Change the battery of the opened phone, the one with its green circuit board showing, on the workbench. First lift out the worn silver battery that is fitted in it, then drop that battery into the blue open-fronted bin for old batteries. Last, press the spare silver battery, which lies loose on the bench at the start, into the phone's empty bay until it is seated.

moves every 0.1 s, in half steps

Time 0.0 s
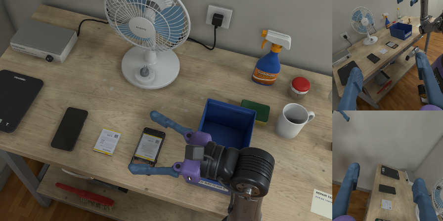C557 R495660336407515535533486593100e554731308 L375663294576533556560496420100e310719242

hold
R500496500 L500496500
R500484500e500484500 L500484500e500484500
R500470500e498470500 L500470500e500470498
R500460500e500460500 L500460500e500460500
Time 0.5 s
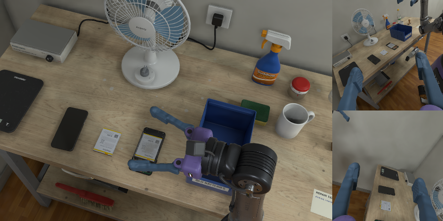C557 R495655336407515535533486593100e554727308 L375658294576533556560496420100e310715243

R500450500e506450502 L500450500e498452504
R500450500e506450502 L500450500e498450504
R500458500e500458502 L500458500e500458500
R500462500e498464500 L500462500e500462500
R500464500e498464500 L500464500e500464500
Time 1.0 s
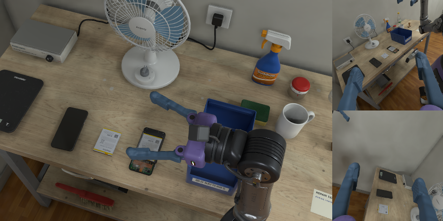C557 R495642336407515535533486593100e555714309 L375646294576533556560496420100e309703243

R500464500e500464500 L500464500e500464500
R500464500e500464498 L500464500e500466500
R500462500e500462498 L500462500e500462500
R500460500e500462500 L500460500e500460500
R500466500e496466500 L500466500e500464498
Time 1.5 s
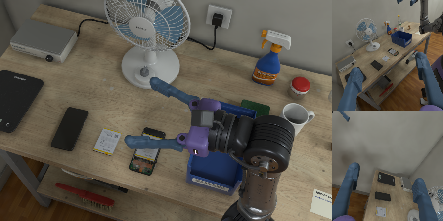C557 R495631336407515535533486593100e555703309 L375635294576533556560496420100e309692243

R500478500e492478496 L500478500e502476492
hold
hold
hold
hold
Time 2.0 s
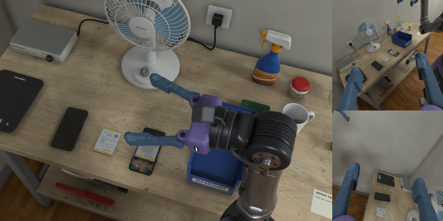C557 R495630336407515535533486593100e554701308 L375633294576533556560496420100e310689242

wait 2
R498498500
R492496500502496502500
R486496500502492504500
R480494502502490506500e504500494
R472492503504488508500e506500492
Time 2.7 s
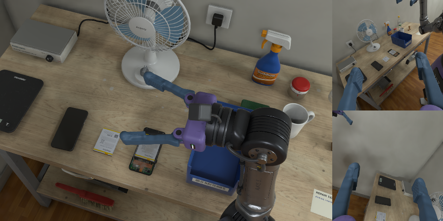C557 R492629337405512530529486595100e554701308 L375633294576533556560496420100e310689242

R466490503506484510500e502500496
R464488505506482512500e502502496
R460488507504482516500e502502494
R458486509502482522500e502504492
R458486513500482524500e504504490
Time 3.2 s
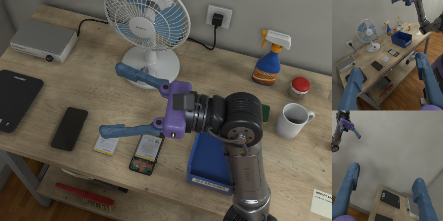C557 R481625338401497514515485598100e555701306 L375633294576533556560496420100e310689242

R458488521499486528500e502504490
R461490529497490532500e502506490
R463496539493494532500e504506488
R465504553487500534500e504504488
R469516565483508534500e504506486
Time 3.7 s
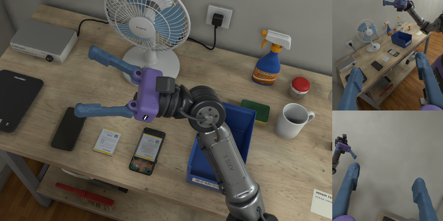C557 R470624348405469507510494599100e556701304 L375633294576533556560496420100e310689242

R471532577477516530500e504506484
R476552588473524527500e504504484
R480578596466530521500e506504482
R482608600460536513500e508504480
R486640596458542503500e508502480
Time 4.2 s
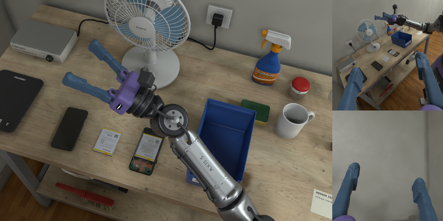C557 R463642373420456540531526591100e557703299 L375633294576533556560496420100e310689242

R494670586454546493500e510500478
R501694568450546481500e512496480
R507704544447542473500e510494486
R512694522449538467500e508494494
R518662506455536467500
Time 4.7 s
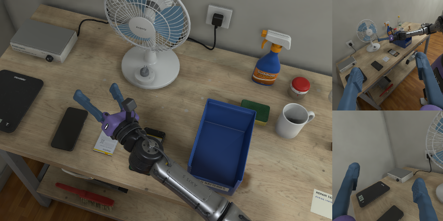C557 R463694389441498581570549552100e558704295 L375633294576533556560496420100e310689242

R520626496463532471500
R520588492470530477500
R522562490474530479500
R524548488476530478500e489496530
R526538483480528478500e489494530
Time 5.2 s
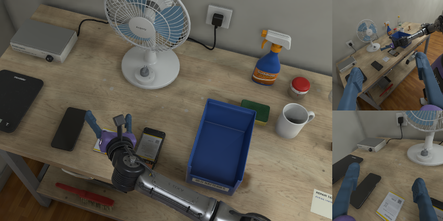C557 R469719386471534590591540515100e557703300 L375633294576533556560496420100e310689242

R530534481482526478500e491496526
R530530477482524480500e490496524
R532524475484522480500e492496522
R531520473486520480500e492496520
R531518473488518480500e492496516
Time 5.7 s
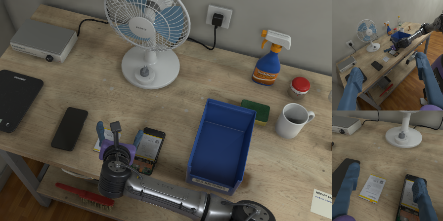C557 R478727379499550586597521489100e555702306 L375633294576533556560496420100e310689242

R530512475488516482500e492496514
R528510475490516484500e492496514
R524508480492514486500e492498514
R520504482494510488500e494498510
R518502484494508490500e496498508
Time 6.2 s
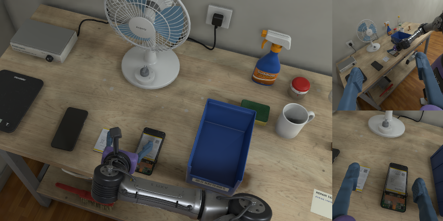C557 R485729373518556581597505475100e553700310 L375633294576533556560496420100e310689242

R514502488496508492500e496498508
R508502494498506494500
R504500498
hold
hold
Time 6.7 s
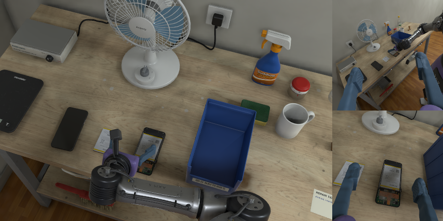C557 R487729371524557579596500471100e553700311 L375633294576533556560496420100e310689242

R506514506
R514530512498500500494
R524550522
R533566527500500500490
R531570527
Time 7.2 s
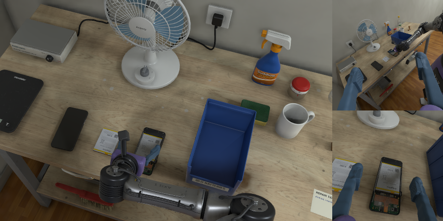C557 R492740376524558578596500471090e555699308 L375633294576533556560496420100e310689242

R526564523
R516550514
R506534504
R502522500
R500514500
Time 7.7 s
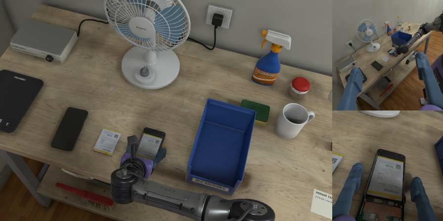C557 R496752379524557578596500471090e555701306 L375633294576533556560496420100e310689242

R500506500
hold
hold
R500502500500500500470
hold
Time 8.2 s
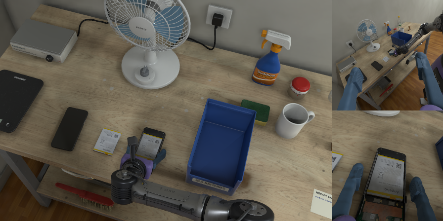C557 R496753379524557578596500471083e555701306 L375633294576533556560496420100e310689242

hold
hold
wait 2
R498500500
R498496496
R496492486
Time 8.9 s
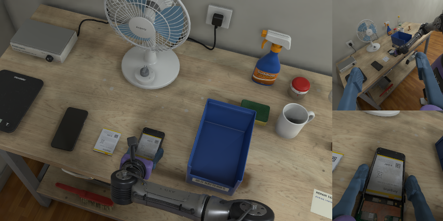C557 R496753379524557578596500471072e555701306 L375633294576533556560496420100e310689242

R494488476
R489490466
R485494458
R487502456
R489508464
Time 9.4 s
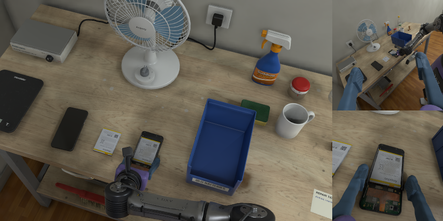C557 R493751369524557578596500471072e556702304 L375633294576533556560496420100e310689242

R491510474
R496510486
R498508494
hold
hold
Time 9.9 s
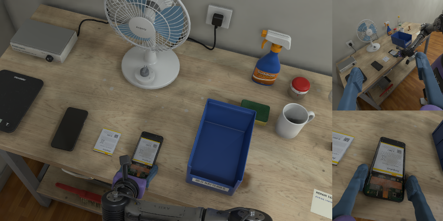C557 R492753365524557578596500471073e555704303 L375633294576533556560496420100e310689242

hold
R500502500498500500518
hold
hold
hold
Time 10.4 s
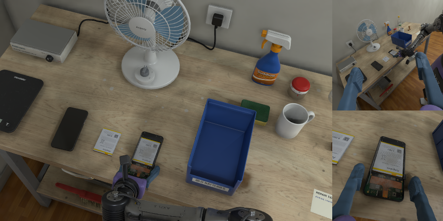C557 R492753365524558578596500471091e555704303 L375633294576533556560496420100e310689242

hold
hold
R500492502
R500478502
R502476508
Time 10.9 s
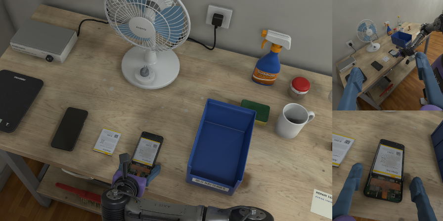C557 R492750365524558578596499471091e555703304 L375633294576533556560496420100e310689242

R506486522
R511496536
R513502544
R511510538
R506518522
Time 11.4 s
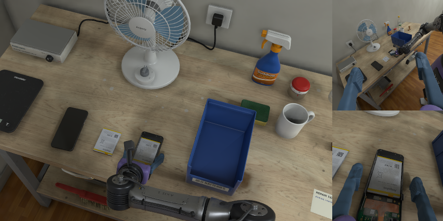C557 R495750375524558578596499471091e555701306 L375633294576533556560496420100e310689242

R502518510
R500514502
R500508500
R500504500
hold
hold
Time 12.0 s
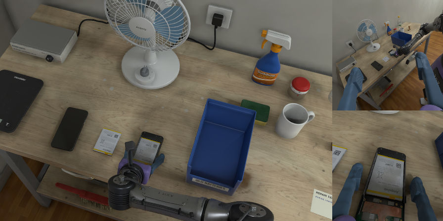C557 R495753375524558578596500471091e555702306 L375633294576533556560496420100e310689242

R500502500500500500490
R500502500500500500490
R500502500500500500490
R500504500500500500479
hold
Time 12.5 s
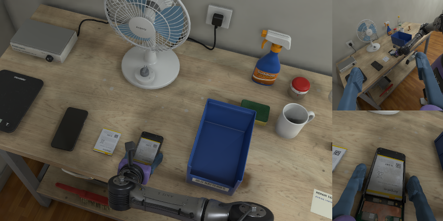C557 R495753375524557578596500471073e555702306 L375633294576533556560496420100e310689242

hold
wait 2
R500504500
R500500498
R498494492
R494490478
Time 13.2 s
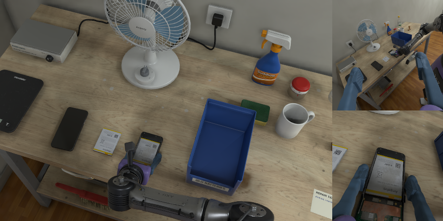C557 R495752374524558578596500471072e555702305 L375633294576533556560496420100e310689242

R489490466
R487496460
R489504464
R492508476
R496508490
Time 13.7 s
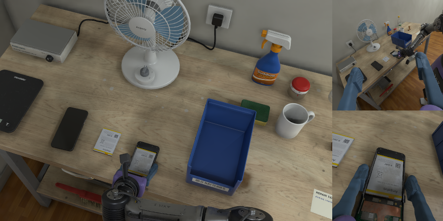C557 R492752365524557578596500471072e555704303 L375633294576533556560496420100e310689242

hold
R500502498
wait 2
R500502500500500500514
R500502500500500500510
hold
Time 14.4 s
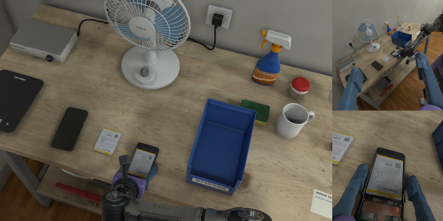C557 R492753365524557578596500471082e555704303 L375633294576533556560496420100e310689242

hold
R500500500
R500490500
R500480500
R502476502506502498500
